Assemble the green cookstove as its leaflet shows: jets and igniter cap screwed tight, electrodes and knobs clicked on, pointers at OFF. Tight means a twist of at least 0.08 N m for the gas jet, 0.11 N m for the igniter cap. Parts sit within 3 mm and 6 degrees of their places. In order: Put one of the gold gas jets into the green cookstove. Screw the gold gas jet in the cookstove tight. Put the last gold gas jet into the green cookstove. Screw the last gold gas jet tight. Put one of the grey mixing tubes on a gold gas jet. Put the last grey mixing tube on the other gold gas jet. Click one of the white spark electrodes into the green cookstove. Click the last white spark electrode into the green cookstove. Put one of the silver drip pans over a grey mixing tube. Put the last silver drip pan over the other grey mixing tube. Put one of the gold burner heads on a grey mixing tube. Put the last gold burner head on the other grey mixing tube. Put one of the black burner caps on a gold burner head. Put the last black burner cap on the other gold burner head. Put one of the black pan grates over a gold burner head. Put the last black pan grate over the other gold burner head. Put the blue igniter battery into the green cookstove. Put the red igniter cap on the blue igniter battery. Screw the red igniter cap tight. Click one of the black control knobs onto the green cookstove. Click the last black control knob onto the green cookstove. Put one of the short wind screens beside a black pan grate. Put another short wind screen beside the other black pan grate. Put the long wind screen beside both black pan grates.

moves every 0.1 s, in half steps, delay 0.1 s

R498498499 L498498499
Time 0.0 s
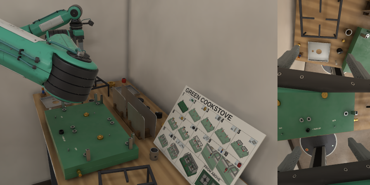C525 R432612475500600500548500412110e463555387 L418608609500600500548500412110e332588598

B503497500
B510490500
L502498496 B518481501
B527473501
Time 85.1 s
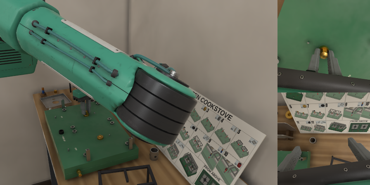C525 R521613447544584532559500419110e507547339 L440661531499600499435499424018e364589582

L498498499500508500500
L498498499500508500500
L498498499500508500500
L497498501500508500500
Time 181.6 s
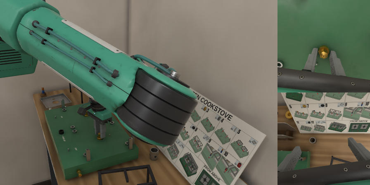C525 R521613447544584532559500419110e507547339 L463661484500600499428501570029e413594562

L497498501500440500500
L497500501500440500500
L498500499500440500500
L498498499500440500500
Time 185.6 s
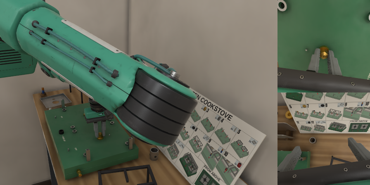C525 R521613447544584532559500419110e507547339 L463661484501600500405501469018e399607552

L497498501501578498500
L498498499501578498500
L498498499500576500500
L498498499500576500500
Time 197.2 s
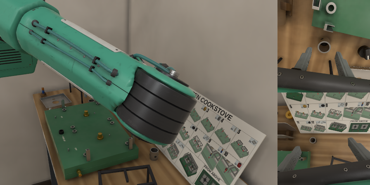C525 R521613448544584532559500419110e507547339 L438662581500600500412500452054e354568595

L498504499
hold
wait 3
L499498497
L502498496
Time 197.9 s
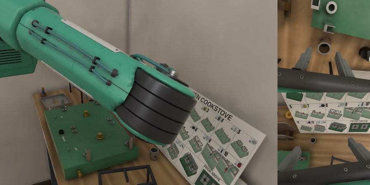C525 R521613447544584532559500419110e507547339 L438664581500600500412501452054e355569595

hold
hold
hold
L496504498
L496512498
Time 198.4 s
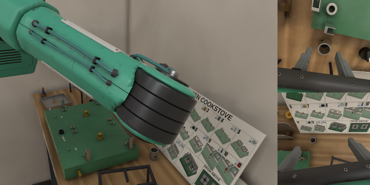C525 R521613447544584532559500419110e507547339 L439664581500600500412501452054e355570594

L496522498
L496528498
L496532498
L497530497
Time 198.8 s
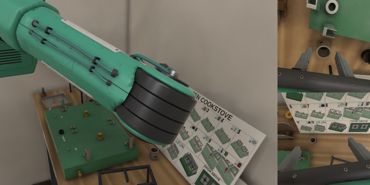C525 R521613447544584532559500419110e507547339 L438669581500600500412500452054e355572593

L499522497
L498512499
L498504499
hold
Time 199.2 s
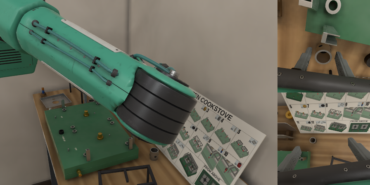C525 R521613447544584532559500419110e507547339 L438674581500600500412500452054e357574592

hold
L498498499500500500460
L498498499500500500460
L498498499500500500460
L498498499500500500490
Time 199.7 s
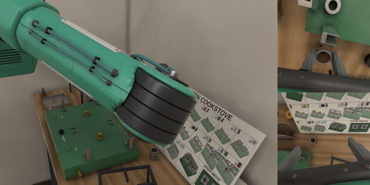C525 R521613447544584532559500419110e507547339 L438674580500600500412500452035e357574592

L498498499500500500490
L500498500500500500490
hold
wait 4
L496480498
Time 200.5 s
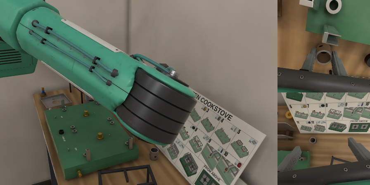C525 R521613447544584532559500419110e507547339 L438674581500600500412500452035e357574592

L496458498500502500500
L498442499500504500500
L501428498500504500500
L501418498500504500500
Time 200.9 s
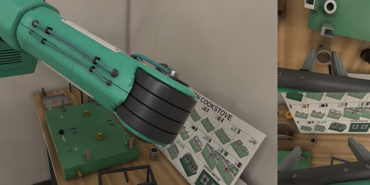C525 R521613448544584532559500419110e507547339 L438666580500600500411500454035e355571594

L499412497498504499500
L497420481498508499500e493462517
L497434462499514502500
L500460439499522502500
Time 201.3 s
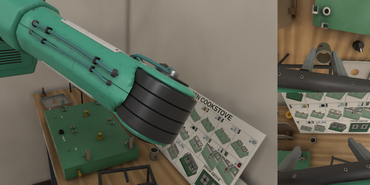C525 R521613448544584532559500419110e507547339 L438648579501600500409501458035e352562598

L503484421500526500500
L505496413500526500500
L505498413500526500500
L503498412500528500500
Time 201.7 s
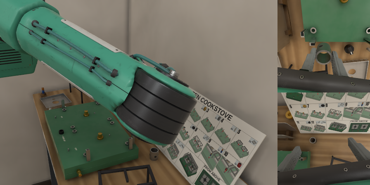C525 R521613447544584532559500419110e507547339 L439643563500600500403500475035e355564597

L502498409500528500500
L499498410500526500500
L499500415500526500500
L500506428500522500500
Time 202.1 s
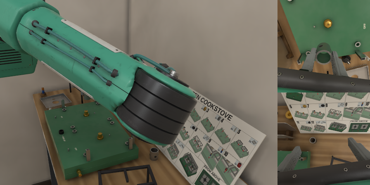C525 R521613447544584532559500419110e507547339 L440643543500600500400500495035e363572594

L500512444498516499500
L499520467498510499500
L498526488
L496516498
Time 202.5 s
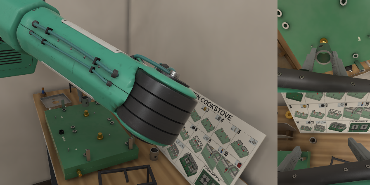C525 R521613447544584532559500419110e507547339 L440646531500600500400500509035e369579590

L497504501
hold
hold
L498502499
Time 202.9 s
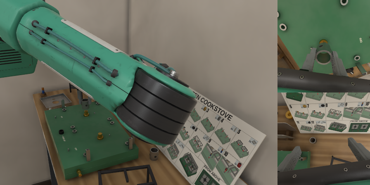C525 R521613447544584532559500419110e507547339 L440648531500600499400500509035e368579590

L500510500
L500518500502500501500
L500524500
L498526499
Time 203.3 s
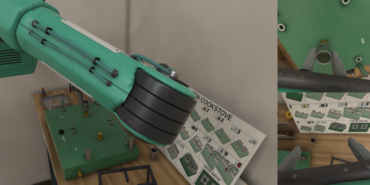C525 R521613447544584532559500419110e507547339 L440651531500600500400500509035e369580589

L497524501
L497516501
L498510499
hold
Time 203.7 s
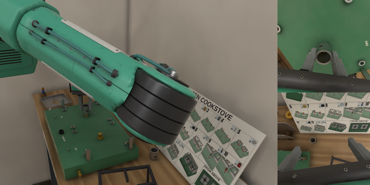C525 R521613447544584532559500419110e507547339 L440656531500600500400500509035e369582588

hold
hold
L497500501
L497502501
L497504501
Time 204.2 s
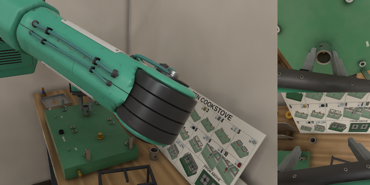C525 R521613447544584532559500419110e507547339 L440657531500600500400500509035e369582588

L498506499
L498506499
L498506499
L498504499
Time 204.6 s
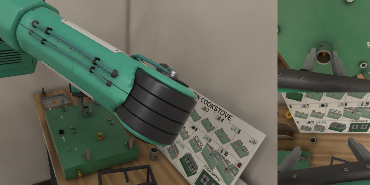C525 R521613447544584532559500419110e507547339 L440658531500600500400500509035e369583587

L498504499
L498506499
L498498499
hold
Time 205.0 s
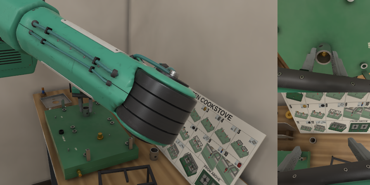C525 R521613447544584532559500419110e507547339 L440659531500600500400500509035e369583587

hold
hold
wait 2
L498498499500500500515
hold
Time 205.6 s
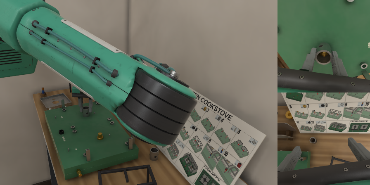C525 R521613447544584532559500419110e507547339 L440659531500600500400500509035e369583587

L498500499
hold
hold
hold
L498468499500496500500
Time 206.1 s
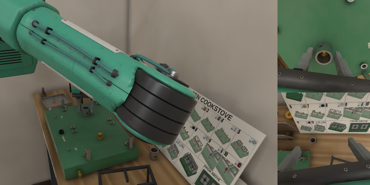C525 R521613447544584532559500419110e507547339 L440659531500600500400500509050e369583587

L498438499500492500500
L498430499500492500500
L498436499500494500500
L498460499
